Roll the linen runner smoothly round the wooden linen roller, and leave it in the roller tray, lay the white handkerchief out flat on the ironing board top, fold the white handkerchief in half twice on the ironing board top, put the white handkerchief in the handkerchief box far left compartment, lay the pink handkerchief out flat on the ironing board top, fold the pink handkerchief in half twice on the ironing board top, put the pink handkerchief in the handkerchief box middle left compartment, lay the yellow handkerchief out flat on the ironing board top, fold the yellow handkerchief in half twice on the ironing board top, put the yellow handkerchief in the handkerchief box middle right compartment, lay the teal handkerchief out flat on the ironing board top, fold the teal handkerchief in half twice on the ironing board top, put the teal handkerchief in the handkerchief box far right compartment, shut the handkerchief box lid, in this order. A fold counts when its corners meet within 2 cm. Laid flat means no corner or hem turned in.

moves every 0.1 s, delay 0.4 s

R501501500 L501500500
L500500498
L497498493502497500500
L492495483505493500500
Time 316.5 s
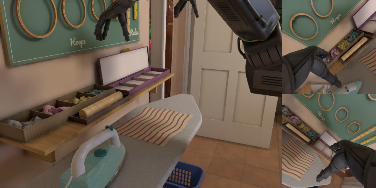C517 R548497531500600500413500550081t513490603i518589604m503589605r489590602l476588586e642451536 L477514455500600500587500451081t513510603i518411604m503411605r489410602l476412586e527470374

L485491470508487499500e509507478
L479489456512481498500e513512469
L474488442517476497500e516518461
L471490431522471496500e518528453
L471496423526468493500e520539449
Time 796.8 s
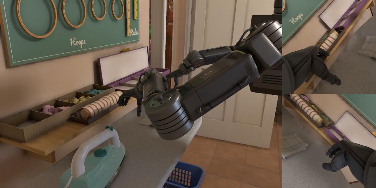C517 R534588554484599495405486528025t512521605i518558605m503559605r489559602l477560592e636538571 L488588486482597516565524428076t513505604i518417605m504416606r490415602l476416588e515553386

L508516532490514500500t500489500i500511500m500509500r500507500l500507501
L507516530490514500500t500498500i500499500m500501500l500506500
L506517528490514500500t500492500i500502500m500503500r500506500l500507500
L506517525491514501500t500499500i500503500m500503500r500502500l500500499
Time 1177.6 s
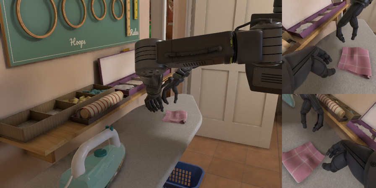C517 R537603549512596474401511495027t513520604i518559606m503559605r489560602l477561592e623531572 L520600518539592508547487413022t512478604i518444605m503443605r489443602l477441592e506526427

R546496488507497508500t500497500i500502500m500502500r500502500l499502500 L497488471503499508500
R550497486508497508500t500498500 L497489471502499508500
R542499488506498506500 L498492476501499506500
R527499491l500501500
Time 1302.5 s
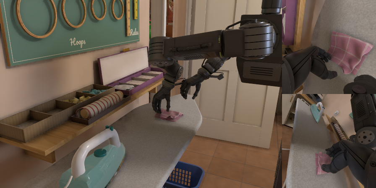C517 R556591530479598501409481462034t513516604i517562606m503562605r490563602l476565592e631539598 L525607529504585447567458439040t513487605i518434606m503434606r489434602l477432592e517528472

R514521492e506510496
R512515498499501500500
R511509507496502500500
R512503518493504500500
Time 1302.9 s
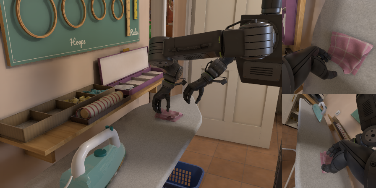C517 R560596527479598501409481462034t513516604i517562606m503562605r490563602l477565592e633543597 L525607529504585447567458438040t513487605i518434606m503434606r489434602l477432592e517528472

R515500529492505500500
R517497537491505499500
R517496542491505499500
R516495542492505500500
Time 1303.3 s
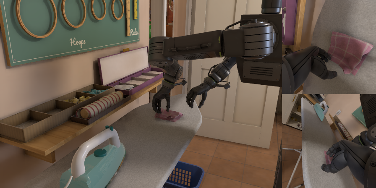C517 R564601527479598499409480463034t513516604i517562606m503562605r490563602l477565592e636545596 L525607529504585447567458438040t513487605i518434606m503434606r489434602l477432592e517528472

R514495541493504500500
R512494539494502500500
R509493537495501499500
R505492536496501500500
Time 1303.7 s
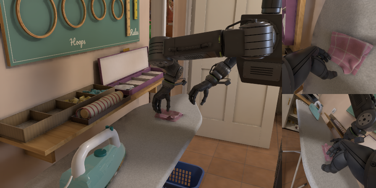C517 R569600538480597491407478470034t513516604i517562606m503562605r490563602l477565592e648537598 L525607529504585447567458439040t513487605i518434606m503434606r489434602l477432592e517528472

R501491535496502500500
R499492529
R498494518
R499497508499501500500
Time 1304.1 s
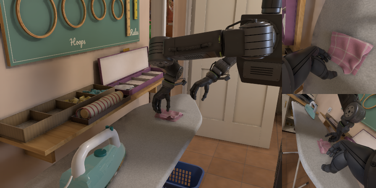C517 R572598550480597485406477474034t513516604i517562606m503562605r490563602l477565592e659528597 L525607530504585447567458439040t513487605i518434606m503434606r489434602l477432592e517528472

hold
hold
hold
L501501499501500500500t500499500i500501500m500501500r500501500l500501500
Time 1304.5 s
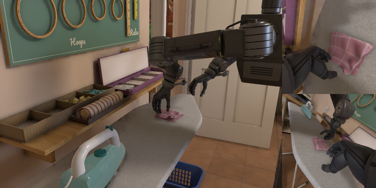C517 R572596558480596482406476476034t513516604i517562606m503562605r490563602l477565592e663523597 L525607530504585447567458439040t513487605i518434606m503434606r489434602l477432592e517528472

L502502496503502501500t500505500i500496500m500496500r500495500l500495500e497493497
L503503492506504502500t500510500i500490500m500490500r500490500l500491499e494488493
L504503489509507502500t500516500i500485500m500485500r500485500l499487497e491486488
L504503488510508503500t500516499i500487500m500484499r500486500l499488496
L504503487510508502500i500490499r500489500l499491496
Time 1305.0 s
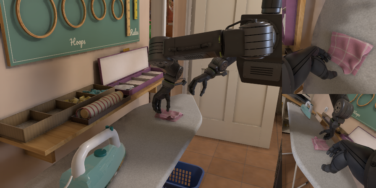C517 R572595559480596482406476476034t513516604i517562606m503562605r490563602l477565592e663523596 L525607529504585448567459438041t513487605i518434606m503434606r489434602l477432592e517528472

L504503487510508503500i500494500m500494500l500495498
L504504487510508503500
L505504487510508503500t500501500
L505505487510508502500
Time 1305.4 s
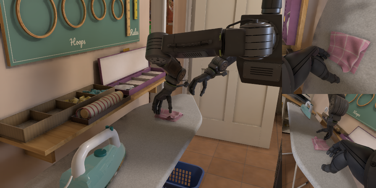C517 R572595559480596482406476476034t513516604i517562606m503562605r490563602l477565592e663523596 L526608527498589455564466431072t513503605i518419606m503418605r489418603l476418589e515525470

L505505487510508502500e492507477
L504504490e494508481
L502502493505503501500
hold
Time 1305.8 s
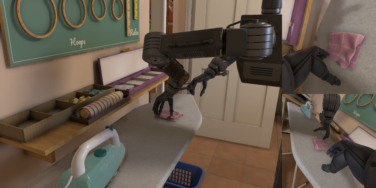C517 R572595559480596482406476476034t513516604i517562606m503562605r490563602l477565592e663523596 L527609524492593465558476422080t513507604i518414605m503414606r489414603l477415587e512524464

hold
hold
hold
hold
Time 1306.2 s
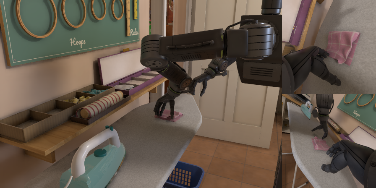C517 R572595559480596482406476476034t513516604i517562606m503562605r490563602l477565592e663523596 L528610521489596473554483417080t513507604i518414605m503414606r489414603l477415587e510526458

hold
hold
L500501499
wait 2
L501502499
L502503499
L503506499
L503508499
L502509499
hold
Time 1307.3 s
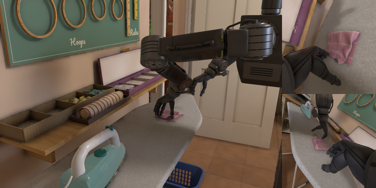C517 R572595559480596482406476476034t513516604i517562606m503562605r490563602l477565592e663523596 L528610521489596473554483417080t513507604i518414605m503414606r489414603l477415587e510527457

L501505499
hold
hold
L500502499
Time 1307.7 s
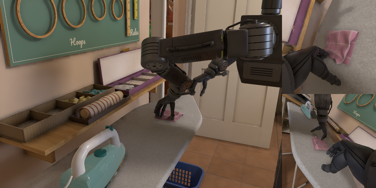C517 R572595559480596482406476476034t513516604i517562606m503562605r490563602l477565592e663523596 L528612521489596473554483417080t513507604i518414605m503414606r489414603l477415587e510528458

L500502499
hold
L500502500
L499502501
L498503502
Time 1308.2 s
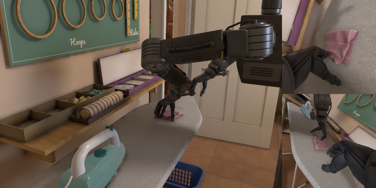C517 R572595559480596482406476476034t513516604i517562606m503562605r490563602l477565592e663523596 L528613521489596473554483417080t513507604i518414605m503414606r489414603l477415587e510529458

L497502503
L496502503
L496502504
L495502504i501498499
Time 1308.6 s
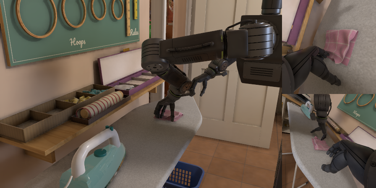C517 R572595559480596482406476476034t513516604i517562606m503562605r490563602l477565592e663523596 L528613521489596473554483417080t513507604i518415606m503414606r489414603l477415587e510529458

L495501504i501497499
L495501504
L496502504i501496499
L496502504i501497499
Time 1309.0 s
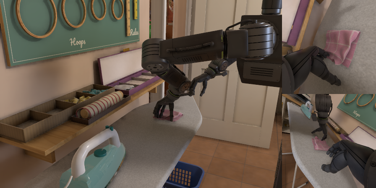C517 R572595559480596482406476476034t513516604i517562606m503562605r490563602l477565592e663523596 L527613523488596474554484417079t513507604i517416606m503414606r489414603l477415587e511529458

L496501503i501497499
L497501503
hold
hold
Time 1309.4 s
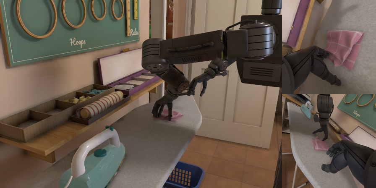C517 R572595559480596482406476476034t513516604i517562606m503562605r490563602l477565592e663523596 L525613524489596473554483417080t513507604i518415605m503414606r489414603l477415587e511529459

Li500499500
L500501499
hold
Li500501500
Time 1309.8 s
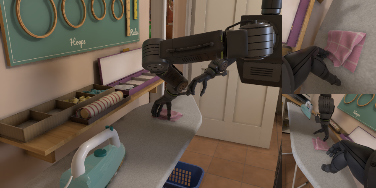C517 R572595559480596482406476476034t513516604i517562606m503562605r490563602l477565592e663523596 L524613525489596473554483417081t513507604i518413605m503414606r489414603l477415587e511529459

L501501500
L503501501
L505501502
L506501503
L507501504i500501501
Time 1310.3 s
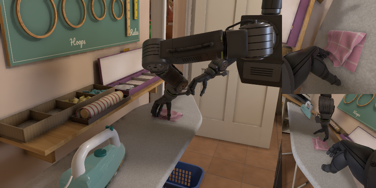C517 R572595559480596482406476476034t513516604i517562606m503562605r490563602l477565592e663523596 L524613525489596473554483417081t513507604i518413605m503414606r489414603l477415587e511529459

L507501504
L507501504
L507502504
L507501505i501501500
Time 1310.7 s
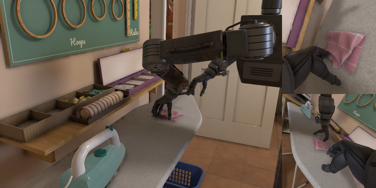C517 R572595559480596482406476476034t513516604i517562606m503562605r490563602l477565592e663523596 L525613526488596473554483417081t513507604i517413605m503414606r489414603l477415587e511530460

L507501505
L507501504i502501500
L507501504
L506501503
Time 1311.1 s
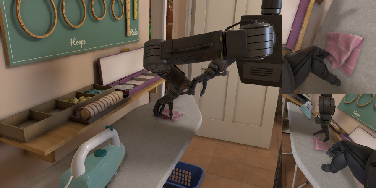C517 R572595559480596482406476476034t513516604i517562606m503562605r490563602l477565592e663523596 L527614528488596473554483417080t513507604i516414605m503414606r489414603l477415587e512530462

hold
Li502500500
hold
Li502499500
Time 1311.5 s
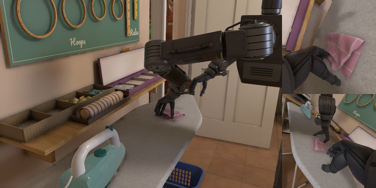C517 R572595559480596482406476476034t513516604i517562606m503562605r490563602l477565592e663523596 L529613529488596473554483417080t513507604i517415605m503414606r489414603l477415587e513531464

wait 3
L501498499
L501495499
L500492498
L499490497500501500500t500498501i500502501m500502500r500501500l500501500
L496488494503505499500t500495501i499502501m501500500r500506500l500504502
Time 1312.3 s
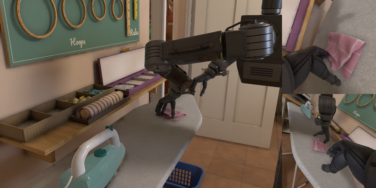C517 R572595559480596482406476476034t513516604i517562606m503562605r490563602l477565592e663523596 L530613530488596473554484417080t513507604i518415605m503414606r489414603l477415587e513531464

L492486491506509498500t500490502i498505501m500502500l500504502
L485484487508513496500t500497500i499502500m500504500r500502499l500499500
L479482482510515496500t500498499r500503500l500501501
L472480476510516495500i500501499m500504500r500502500l500502501e485478447
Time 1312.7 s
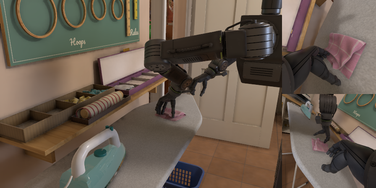C517 R572595559480596482406476476034t513516604i517562606m503562605r490563602l477565592e663523596 L530611530488596473553483417080t513507604i519415605m503414606r489414603l477415587e513530464

L466477472511516496500t500498499i500502499m500504499r500505500
L459476469510516495500t500497500i500503500m500505500l500503501
L455475469510515496500i500504500m500504500l500503501
L464481476508511497500t500495500i500502500m500501500
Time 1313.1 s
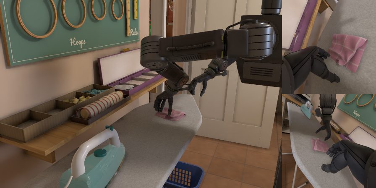C517 R572595559480596482406476476034t513516604i517562606m503562605r490563602l477565592e663523596 L526607527489598481543488411070t513500605i518418606m503418605r489419602l477417588e509526455

Lt500489500i500505500m500502500
L491495493502503499500t500499500i500499500m500501500
Lt500503500i500501500l501502501
hold
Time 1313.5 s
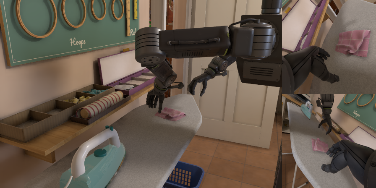C517 R572595559480596482406476476034t513516604i517562606m503562605r490563602l477565592e663523596 L515600519491599493527496404063t513498605i518421606m503423605r489424602l477421590e505518436

L501501499l500501500
R499501497500499500500i500499500r500499500l500499500 L500501499
R488501487504495500500t500501500m500499500 L496500496500500498500
R476501476507491501500t500502500i500498500m500498500r500498500l500498500 L490498493501500497500
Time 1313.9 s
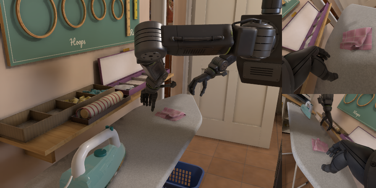C517 R572595559480596482406476476034t513516604i517562606m503562605r490563602l477565592e663523596 L509597516492600498521500402057t513494605i518423606m503424605r489424602l477422591e506515430

R466501466510487501500t500505499i500497499m500499500 L486497490501500496500l499497499
R462502462512485501500t500501500i500498500m500498500l500498500 L484496490501500495500
R462502462513484500500t500503500i500497500m500499500r500498500 L484496490501500495500e501490493
R463501464513484500500t501507499i500495499m500498500r500497500l500498500 L485496492501499495500e501492494
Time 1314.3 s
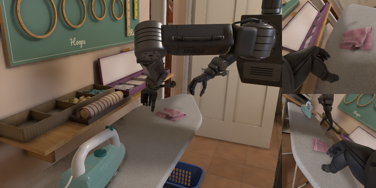C517 R571595558480596482406476475033t513516604i517562606m503562605r490563602l477564592e662523597 L509597515493600498521500402060t513496605i518424606m503424605r489424602l478426592e506515430

R465501466513484500500t500499500i500499500m500500501r500498500 L486497492501499495500e501494494
R466500468513485501500t500505499i500497499m500498499r500498500l499497500 L486498493501499495500e501494496
R468501472513485501500t499499501i500501501m500498500 L487498494501500494500e501495497
R470502475513485501500t500503500i500499500 L488499495501500495500e500498499
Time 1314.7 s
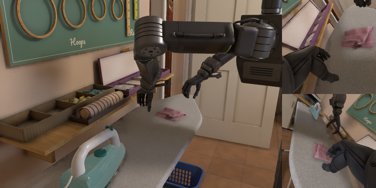C517 R560596548482598490411480459028t513519604i517559605m503560605r490561602l477562592e647530600 L504595513498600499521500402060t513497605i518424606m503424605r489424602l477425592e506511428

R471506477511486500500t501509498i500495499m500497500 L489499496501500495500e500501497
R471510477509487500500t500499500i500501500m500499500 L490500496502500496500e500505495
R472517478508489500500 L490501496502500496500e500510494
R473521479507490500500 L491501496502500496500e501513490
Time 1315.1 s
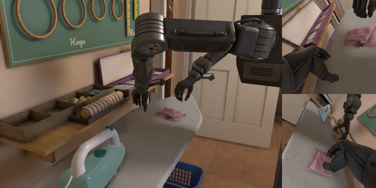C517 R550596539483598501419486443021t513523604i517556605m503558605r490558602l477559592e628533600 L500595511504600500522499402060t513497605i518424606m503424605r489424602l477425592e506510426

R477523483507490500500e462506484 L492500498501500496500e501515491
R482523488507491500500 L495501498501500496500e501515491
R489521493505493500500 L497500499
R495520497
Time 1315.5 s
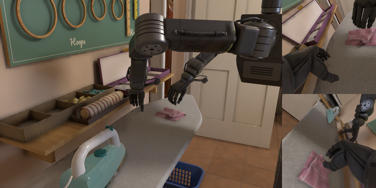C517 R540599532482598509428493431019t513525604i517556605m503557605r490558602l476559592e613534596 L497594510509600501521500402060t513497605i518424605m503424605r489424602l477425592e506510425

R499518499 L501500500500500499500
R501517500 L501500500
R501515501
R501514501
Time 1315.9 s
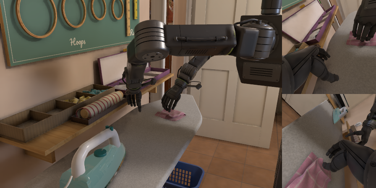C517 R534606528481597514435499424022t513522604i517557605m503557605r490558602l476559592e602536592 L494594509513599502521500402060t513497605i518424606m503424605r489424602l477425592e506515422

R501510500
R501506500
hold
hold
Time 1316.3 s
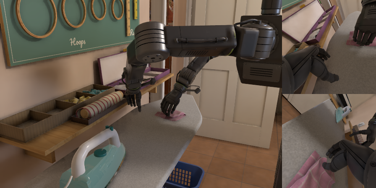C517 R533611528481597515437500423022t513522604i517557605m503557605r490558602l476559592e601538591 L494594509514599502521499402060t513497605i518424606m503424605r489424602l477425592e506515422

hold
hold
hold
hold
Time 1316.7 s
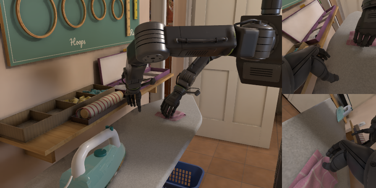C517 R533613528481597515436500423022t513522604i517557605m503557605r490558602l476559592e601540590 L494594509514599502521499402060t513497605i518424606m503424605r489424602l477425592e506515422

L502501500
hold
hold
L501500500
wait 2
R501501500r500496500l500496500
R501501501t500504500i500497500m500499500r500494500l500494500
R501502502t500501500i500498500m500498500r500499500l500498500
R500502502t500503500i500495500m500496500r500496500l500495500
R500502502t500503500i500495500m500496500r500496500
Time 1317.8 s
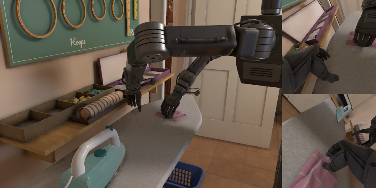C517 R533613528481597515436500423022t513522604i517557605m503557605r490558602l476559592e601540590 L495594509514599502521499402060t513497605i518424605m503424605r489424602l477425592e506515422

R501502502i500495500m500495500l500495500
Rt500503500i500495500m500495500r500495500l501494500
Rt500503500i500495500m500495500r500496500
R501501501t500503500i500495500m500495500r500495500l500495500
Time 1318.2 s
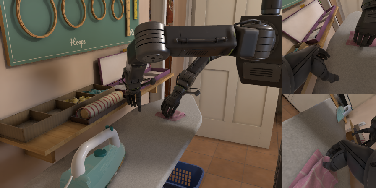C517 R533614528481597515436500423018t513524604i517555605m503555605r490554602l476555592e602540590 L495594509514599502521499402060t513497605i518424606m503424605r489424602l477425592e506515422

Rt500503500i500494500m500495500r500495500l500495500
Rt500503500i500494499m500495500r500495500l500495500
Rt500504500i500494498m500495500r500495500l500495500
Rt500504500i500495498m500495500r500495500
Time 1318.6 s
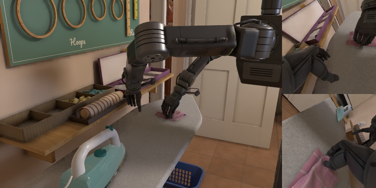C517 R533614529481597515436499423008t513528604i517548606m503549605r490548602l477547592e602540590 L495594509514599502521499402060t513497605i518424606m503424605r489424602l477425592e506515422

Rt500505500i500496499m500494500
Rt500502500
hold
Rt501512496i499495498m501495497
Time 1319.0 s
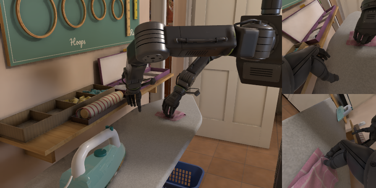C517 R533614529481597515436500423001t513530605i518543605m503544606r490542602l477542592e602540590 L495594509514599502521499402060t513497605i518424606m503424605r489424602l477425592e506515422

Rt501520493i499492497m501494496
Rt502525490i499489495m501492495
hold
Rt502525490
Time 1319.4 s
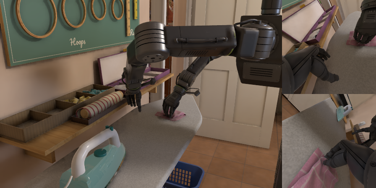C517 R533614529481597515436500423000t513529605i518542605m503540607r490538602l477540592e602540590 L495594509514599502521499402060t513497605i518424606m503424605r489424602l477425592e506515422

hold
R502499500
R504493501501500501500i494491496
R506487503
R509483503501500502500
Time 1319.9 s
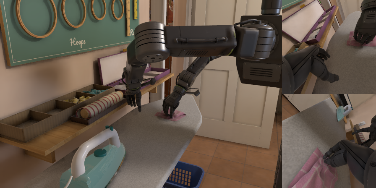C517 R533614529481597515436500423000t513535604i522540605m502539606r490538602l477540592e602540590 L495594509514599502521499402060t513497605i518424606m503424605r489424602l477425592e506515422

R510481504501500502500i497487495
R510481504
R510482506501500501500
R511483507501500502500i495489495
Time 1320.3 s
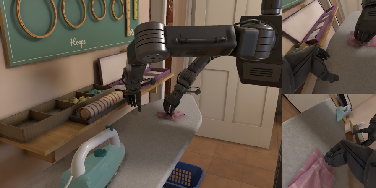C517 R534612530481597516436500423000t511537604i518543606m501541606r490538602l477540592e603539591 L494594509514599502521499402060t513497605i518424606m503424605r489424602l477425592e506515422

R512483508501500503500
R514483509501500504500
R515484510500499504500i495491496
R515485511500499504500
